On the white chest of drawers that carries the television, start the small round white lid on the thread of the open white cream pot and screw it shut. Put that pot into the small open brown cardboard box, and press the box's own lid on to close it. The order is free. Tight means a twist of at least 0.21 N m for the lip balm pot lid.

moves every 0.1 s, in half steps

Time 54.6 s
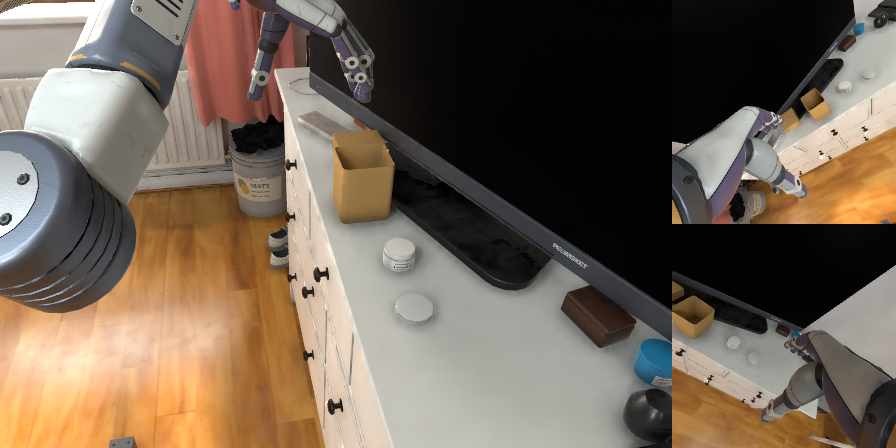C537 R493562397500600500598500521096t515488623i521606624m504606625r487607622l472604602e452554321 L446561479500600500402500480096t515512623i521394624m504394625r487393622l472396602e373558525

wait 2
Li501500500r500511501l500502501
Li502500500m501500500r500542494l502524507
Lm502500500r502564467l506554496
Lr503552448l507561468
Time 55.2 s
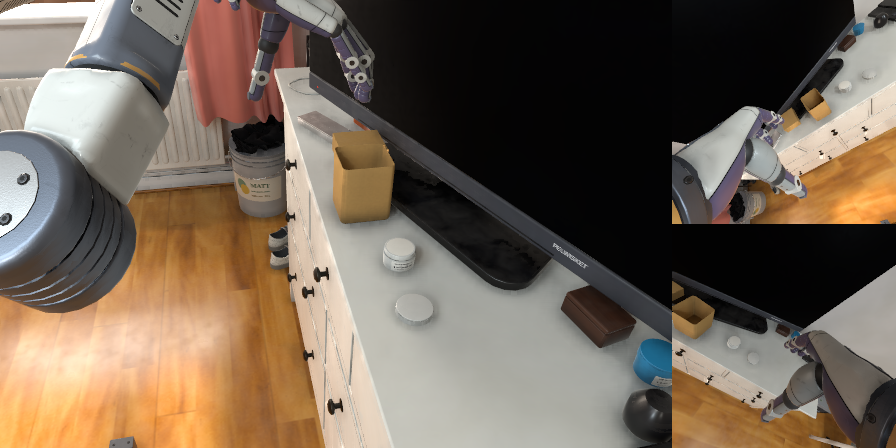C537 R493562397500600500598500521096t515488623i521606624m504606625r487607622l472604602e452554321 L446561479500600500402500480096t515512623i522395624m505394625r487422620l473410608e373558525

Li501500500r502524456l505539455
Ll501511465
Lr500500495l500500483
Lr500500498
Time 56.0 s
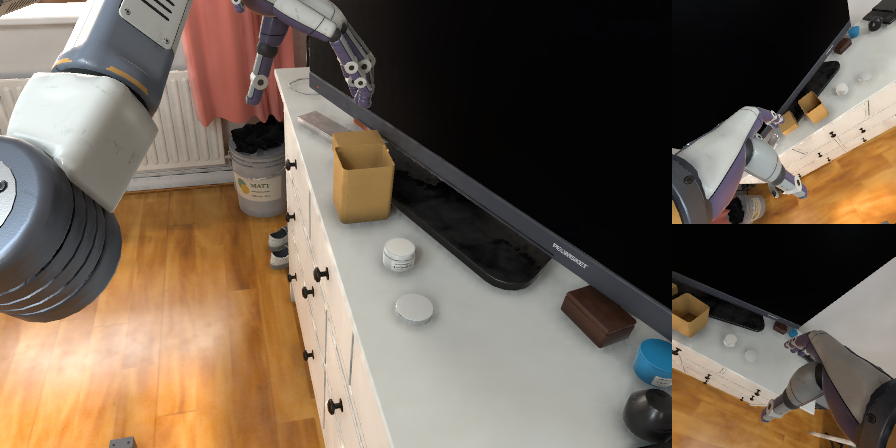C537 R493562392500600500599500517096t515488623i521606624m504606625r487607622l472604602e449554317 L449562475500600500401500483096t515512623i524395624m506394625r490460567l479461560e378558523

B500497446
B500496435
B500496428
B501496423
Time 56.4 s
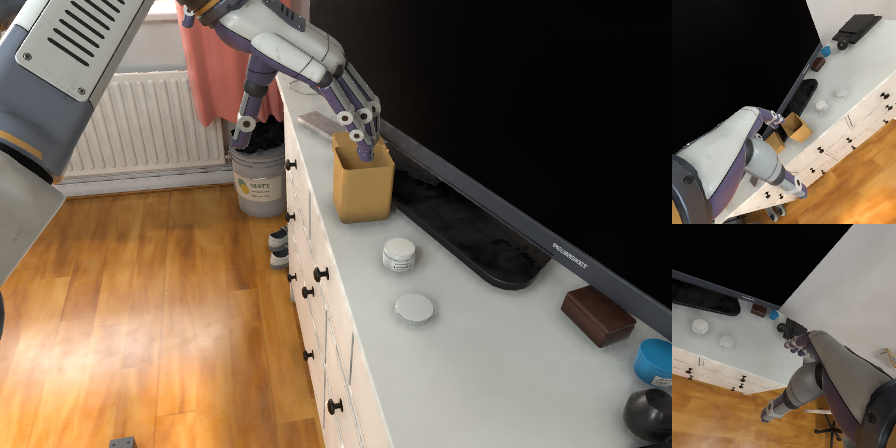C537 R492562363500600500600500500096t515488623i521606624m504606625r487607622l472604602e436554297 L463562453500600500400500501096t515512623i524395624m506394625r490460566l479461560e402558513

B501496421
B501496422
B501496425
B502497430
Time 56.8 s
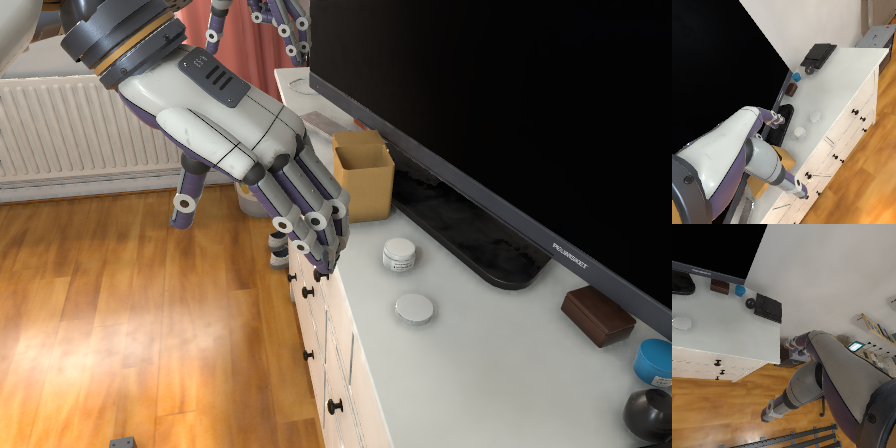C537 R484562328500600500597500477096t515488623i521606624m504606625r487607622l472604602e415554276 L475562422500600500403500523096t515512623i524395624m506394625r490460566l479461560e429558494

B502497439
B501498450
B500498462
B500499476
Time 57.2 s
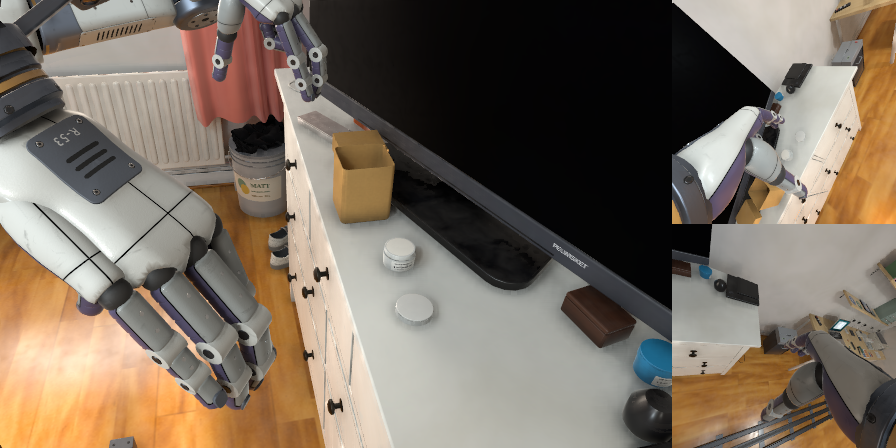C537 R475562307500600500593500464096t515488623i521606624m504606625r487607622l472604602e398554265 L480561401500600501407500536096t515512623i524395624m506394625r490460566l479461560e445558479

hold
hold
hold
hold
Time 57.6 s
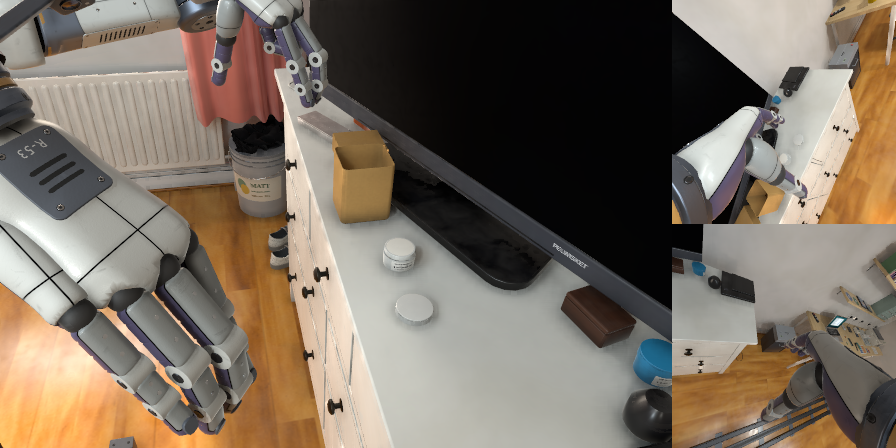C537 R473562304500600500592500462096t515488623i521606624m504606625r487607622l472604602e396554264 L480561398500600500408500538096t515512623i524395624m506394625r490460566l479461560e447558477

hold
hold
L515526502500486500500t500494501i500509501m500507500
L535558508500470500500t500488501i500513501m500512500
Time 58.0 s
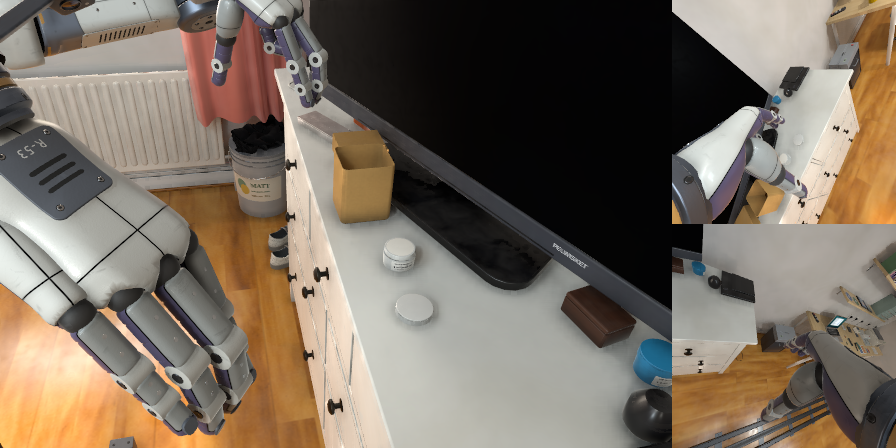C537 R473562304500600500592500462096t515488623i521606624m504606625r487607622l472604602e396554264 L481562398500600500407500537096t515511623i524397625m506395625r490460566l479461560e447558477

L559594513500452500500t500492501i500507500m500512500
L570610517500442500500t500494500i500504500m500505500
L577620516500436500500t500497500i500502500
L576622514500434500500t500488501i500507501m500504500r500500498l500500498
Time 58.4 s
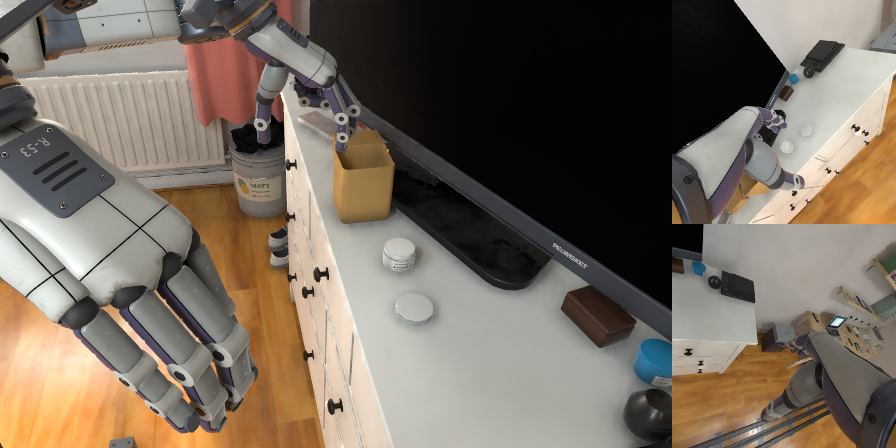C537 R473562304500600500592500462096t515488623i521606624m504606625r487607622l472604602e396554264 L493582401499600500400499502080t515501624i524407625m506406625r490460566l479461560e447565476

L576622514501434499500t500496500i500502500m500503500r500500499l500500499
L574620515501434499500t500501500i500499500m500501500e520538460
L576622517501432499500t500504500r500500501l500500501
L574618518500432497500t500503500
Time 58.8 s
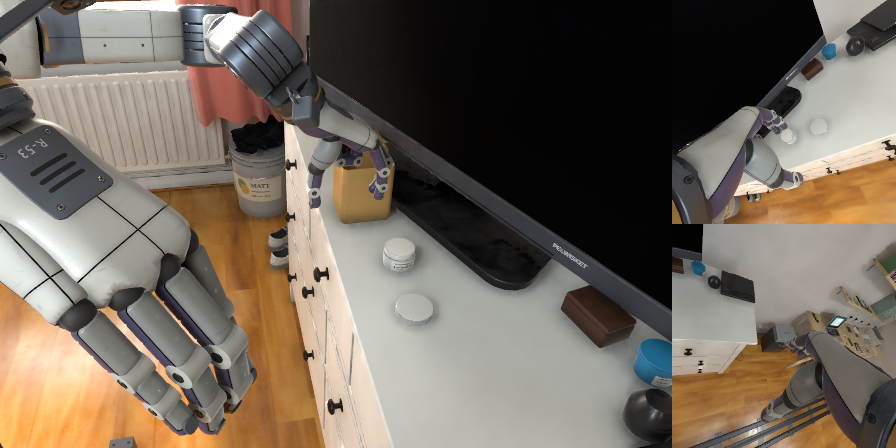C537 R473562304500600500592500462096t515488623i521606624m504606625r487607622l472604602e396554264 L507604404499600500408499460075t515498625i524408626m506408625r490460566l479461559e451573469

L572616515500430497500
L572612515501430499500
L569610512501430499500
L566604512501430499500e520534407
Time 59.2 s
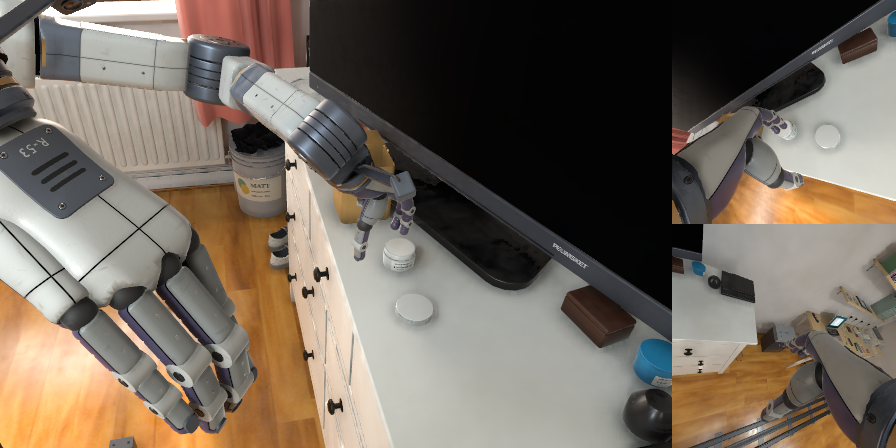C537 R473562304500600500592500462096t515488623i521606624m504606625r487607622l472604602e396554264 L520626407499600500435500424076t515499625i524408626m506407625r490460566l478461560e455582455

L556592511500438497500
L545570510500450497500
L525542507500470500500
L511516503500488500500
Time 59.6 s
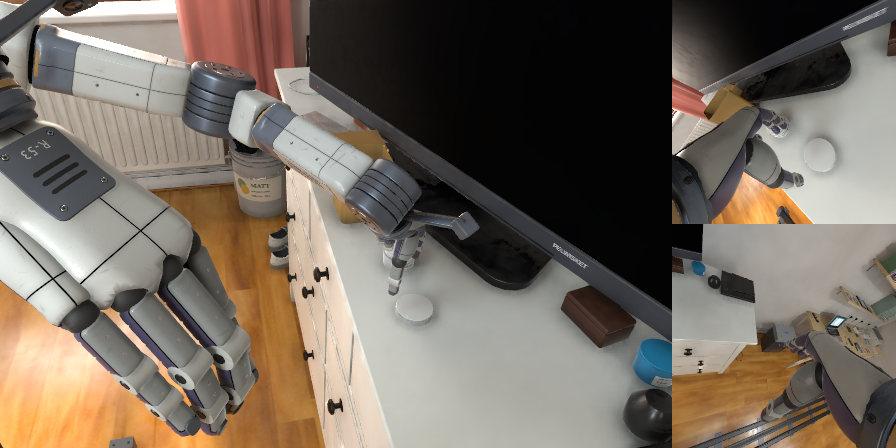C537 R473562304500600500592500462096t515488623i521606624m504606625r487607622l472604602e396554264 L529640409500600500462500407076t515499625i524408626m506407625r490460566l478461560e458586440

hold
L500498500
hold
hold
hold
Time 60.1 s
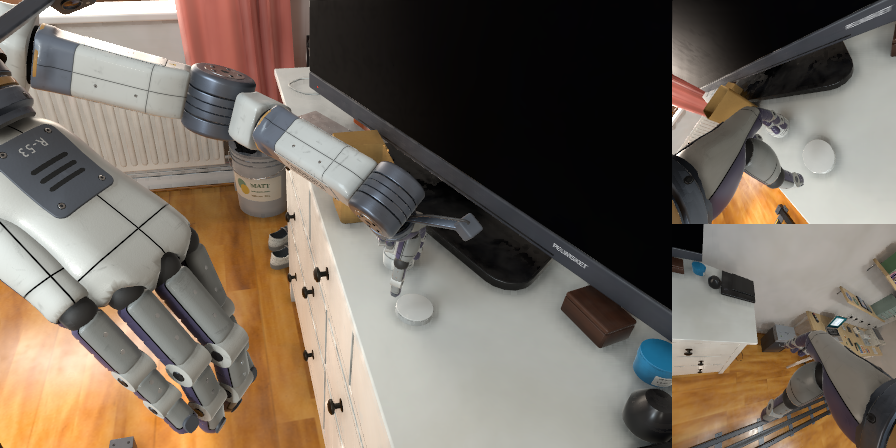C537 R473562304500600500592500462096t515488623i521606624m504606625r487607622l472604602e396554264 L529641409500600500464500407076t515499625i524408626m506407625r490460566l478461560e458586440

hold
hold
L506510495
L513524485
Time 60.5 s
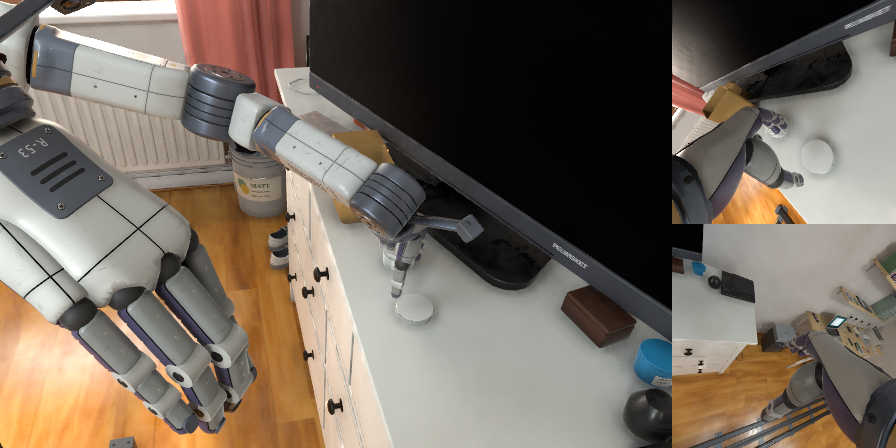C537 R473562304500600500592500462096t515488623i521606624m504606625r487607622l472604602e396554264 L530642408500600500464500407076t515499625i524408626m506407625r490460566l478461560e458586439

L521538475
L524544470
L519544477
L512542483
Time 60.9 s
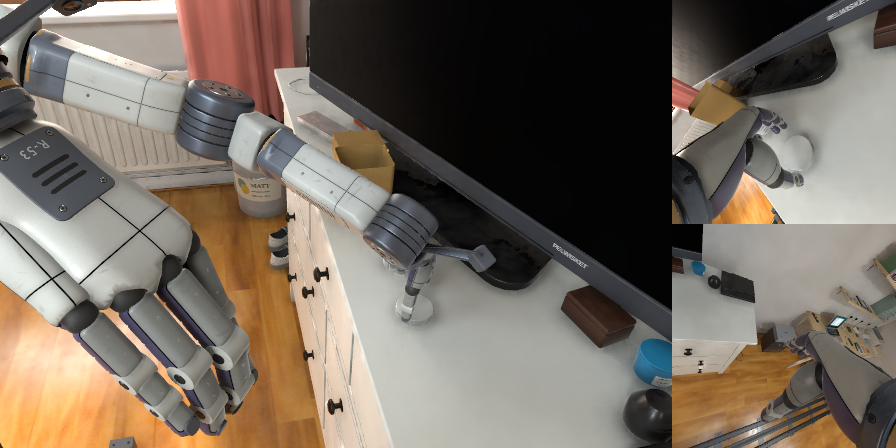C537 R473562304500600500592500462096t515488623i521606624m504606625r487607622l472604602e396554264 L534650404500600500464500407076t515499625i524408626m506407625r490460566l478461560e458588429

L506536495
L503530497
L501524501
L500518500
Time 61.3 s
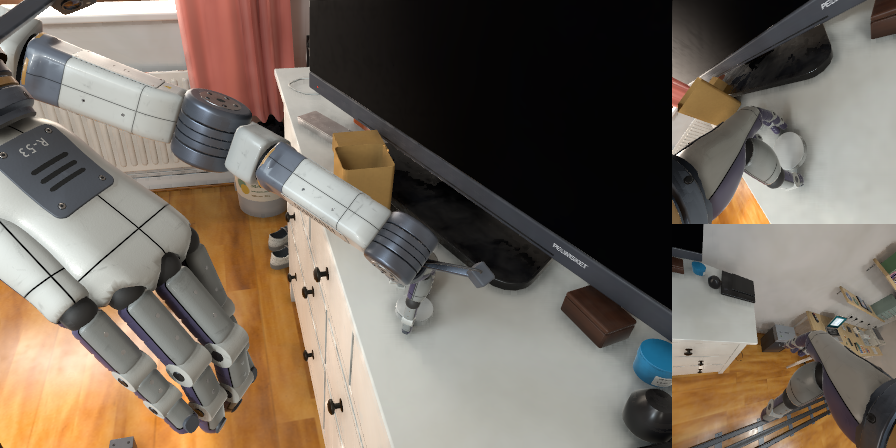C537 R473562304500600500592500462096t515488623i521606624m504606625r487607622l472604602e396554264 L535655403500600500464500407076t515499625i524408626m506408625r490460566l478461560e457590425

L500510500
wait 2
Lm501500501
hold
L500506500t500489500i500511500m500512501
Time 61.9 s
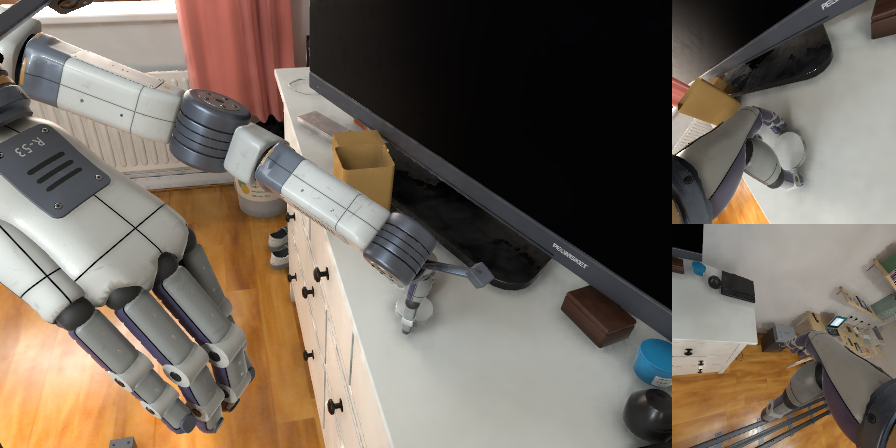C537 R473562304500600500592500462096t515488623i521606624m504606625r487607622l472604602e396554264 L535655403500600501464501407076t515499625i524408626m506407625r490460566l478461560e457591424

L501500499m500512500
L501498499i500511500
L501498499t500490500i500511500m500512500
Lt500502500i500508500m500512500
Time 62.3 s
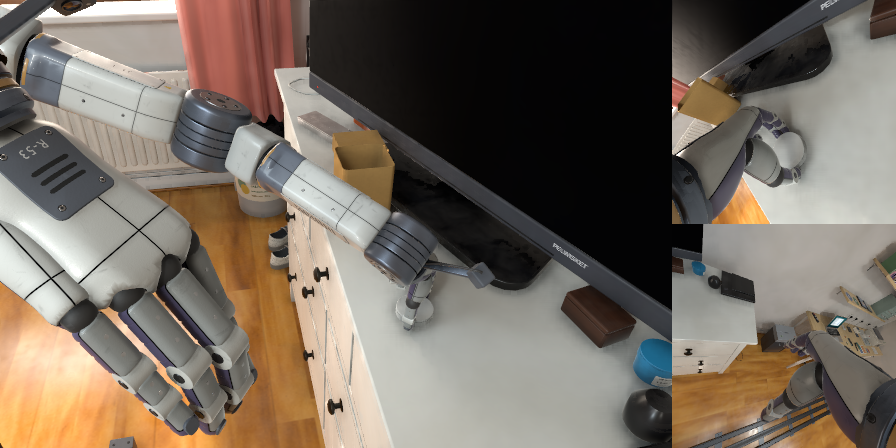C537 R473562304500600500592500462096t515488623i521606624m504606625r487607622l472604602e396554264 L535655403500600500464500407056t515490625i524420626m506420625r490460566l478461560e457590425

Lt501495500i500502500m500502500
Lt502476497i499507499m500506498r500500497l501500498
Lt503459491i498512497m500510495
Lt503458489i498518496m500517494r500500497l501500497
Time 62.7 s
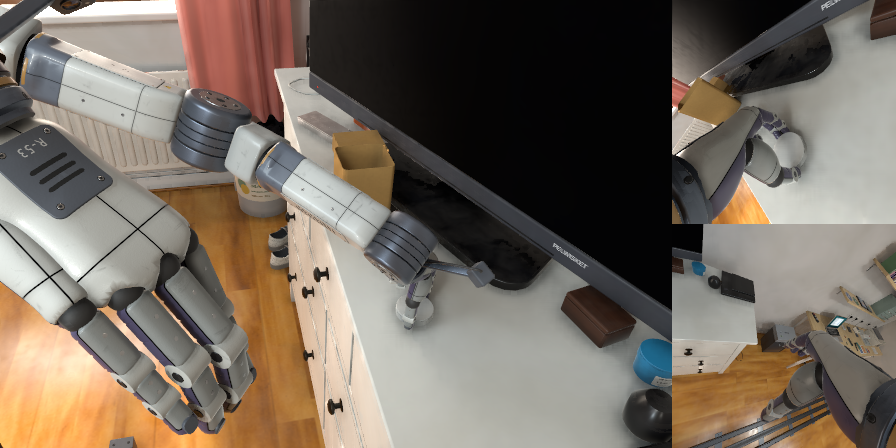C537 R473562304500600500592500462096t515488623i521606624m504606625r487607622l472604602e396554264 L535654403500600500464500407053t515488625i524420626m506420626r490460564l479461558e457590425

L500498500t503459488i498523495m499522493r500500497l501500497
L500484500t503460489i498525495r500500497
L497466503r500500497l500500498
L490448515i497524495r500500497l500500498
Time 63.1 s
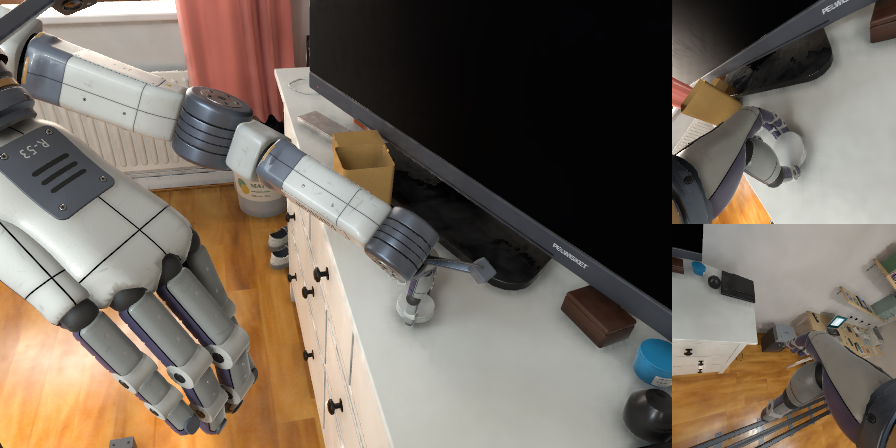C537 R473562304500600500592500462096t515488623i521606624m504606625r487607622l472604602e396554264 L535652403500600500464500407052t515488625i525421625m505421625r490460561l479461555e458590426

L476442533
L460454559t503459488i497523495r500499497l500499498e495490603
L445472579e481496621
L436480592e471498628
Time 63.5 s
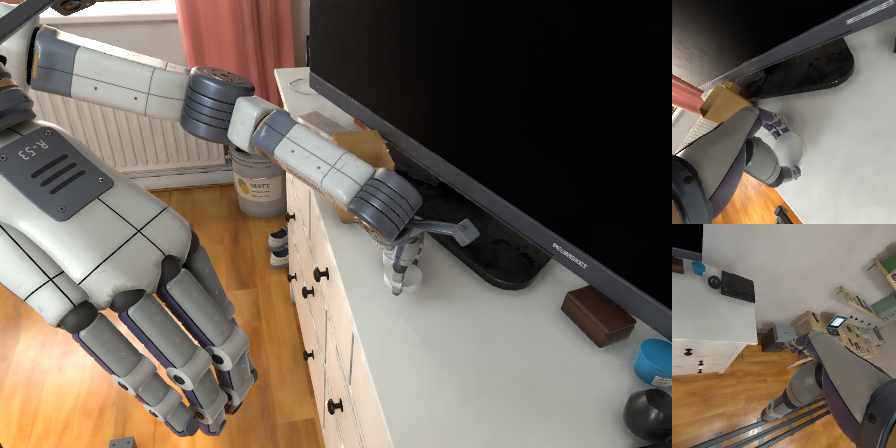C537 R473562304500600500592500462096t515488623i521606624m504606625r487607622l472604602e396554264 L529643410500600500464501407052t515488625i524420625m505421625r490460558l479460553e456588444

L436482592t502459488m501521494r500499499l500499499e464494620
L445484579
L457488562
L475494534r499499499l500499499
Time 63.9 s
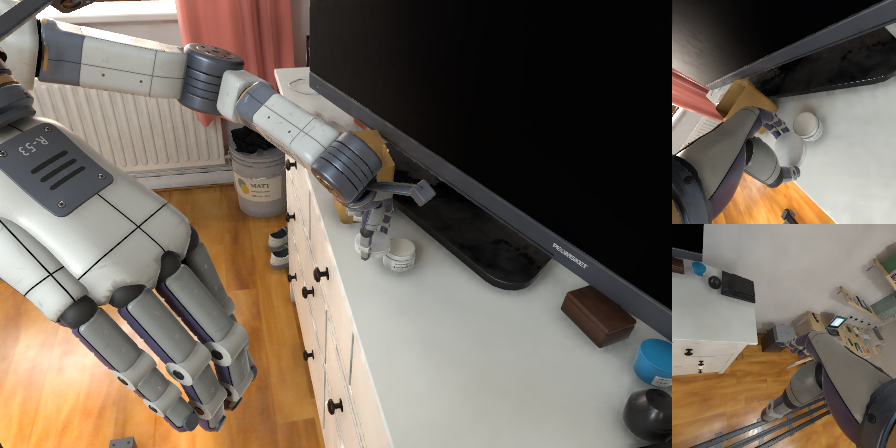C537 R473562304500600500592500462096t515488623i521606624m504606625r487607622l472604602e396554264 L518640426501600500464500407052t515488625i524421625m506421625r490459557l478459552e450587463

hold
hold
hold
L500500500
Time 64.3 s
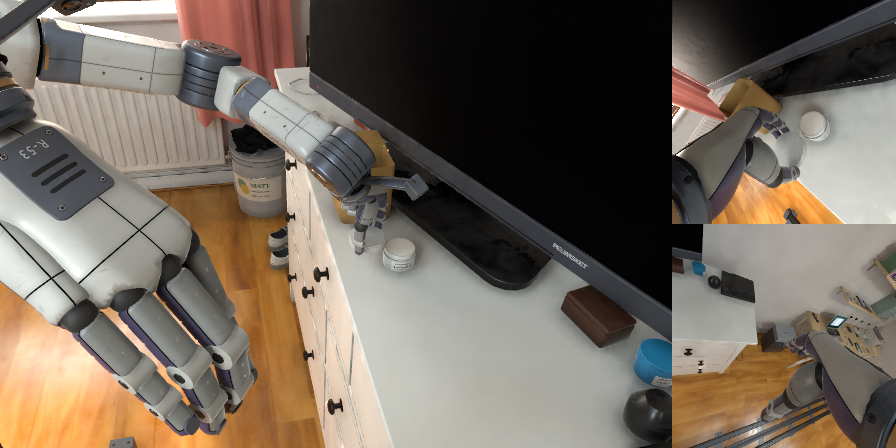C537 R473562304500600500592500462096t515488623i521606624m504606625r487607622l472604602e396554264 L516640429500600500464500407052t514488624i524421625m506421625r490458556l478458551e449586465

hold
Lt504459488r500499499
hold
hold
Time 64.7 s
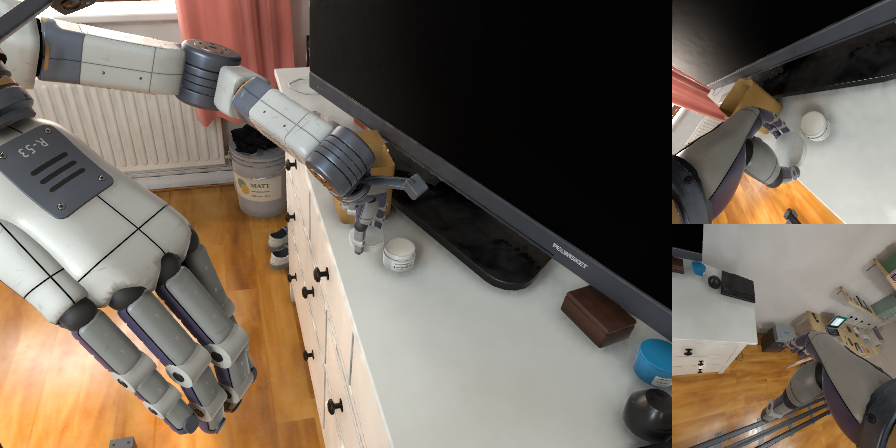C537 R473562304500600500592500462096t515488623i521606624m504606625r487607622l472604602e396554264 L516639429500600500464500407052t514488624i524421625m506421625r490458556l478458551e449586465

L511502503496500501500
L522502509493500501500
L536502515490500504500
L546502517487500504500
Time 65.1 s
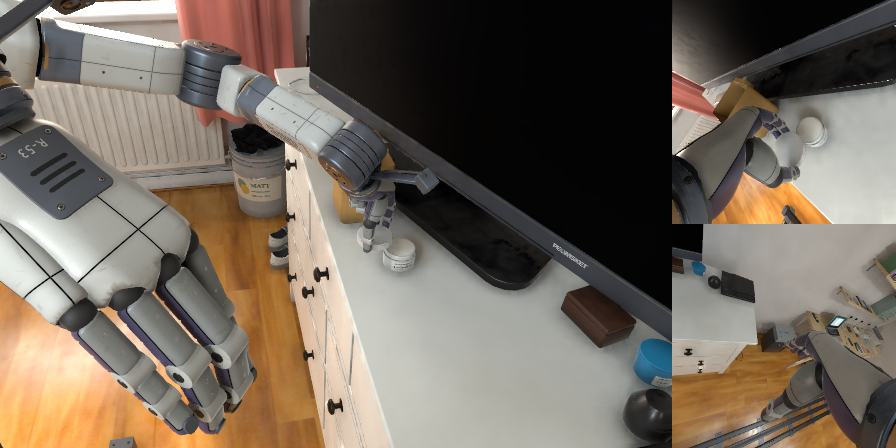C537 R473562304500600500592500462096t515488623i521606624m504606625r487607622l472604602e396554264 L520640431498600496464495407052t514488624i524421625m506421625r490457556l478458551e449586465

L550504519486500505500
L550504519486500505500
L546504517486500505500
L541504514487500504500
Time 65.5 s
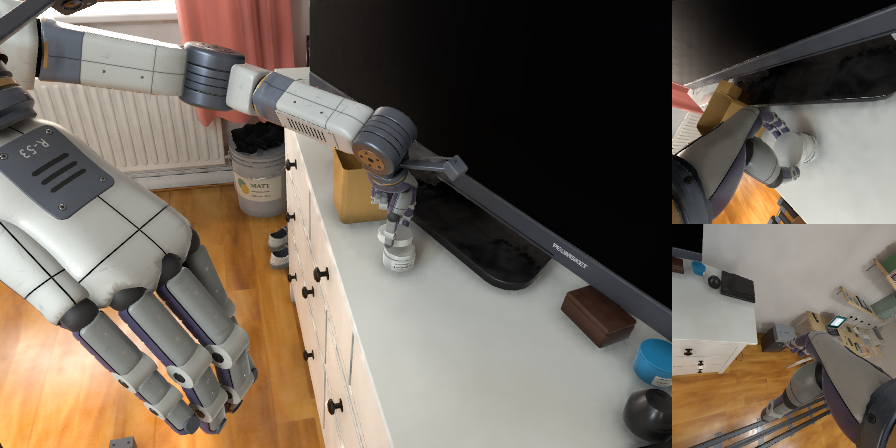C537 R473562304500600500592500462096t515488623i521606624m504606625r487607622l472604602e396554264 L529641434494599486465485408052t514488624i524421625m506421625r490457556l478458551e451585461

L525512509
L510522505
L500524500500500500500
L500518500t505459488
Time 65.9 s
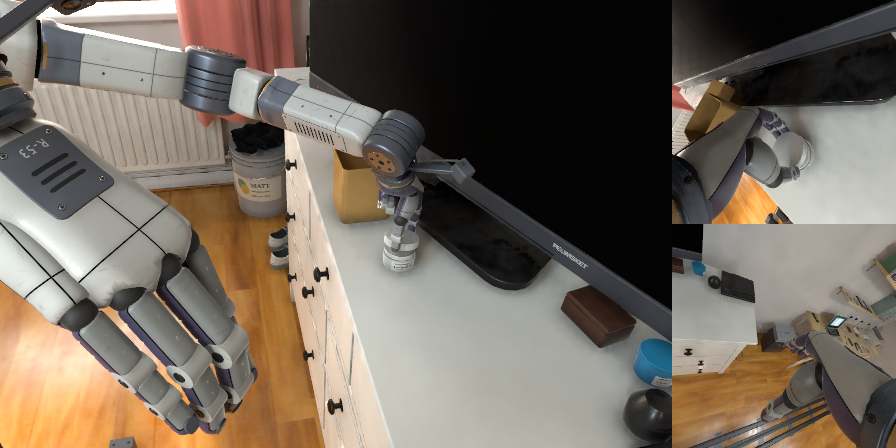C537 R473562304500600500592500462096t515488623i521606624m504606625r487607622l472604602e396554264 L532644435494598484465482408052t514488624i524421625m506421625r490457556l478458551e452586459

L500510500
L499504499
L497502494
L496500490501500499500
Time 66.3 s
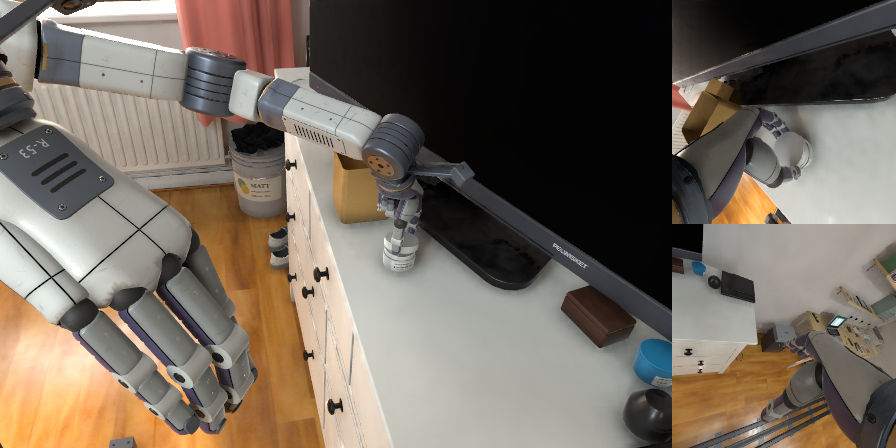C537 R473562304500600500592500462096t515488623i521606624m504606625r487607622l472604602e396554264 L531645434494598484465482408052t515488624i524420625m506421625r490457556l478458551e452587459

L496502487510500496500
L495504488520500492500
L496506490524500491500
L496508490522500491500e508500485
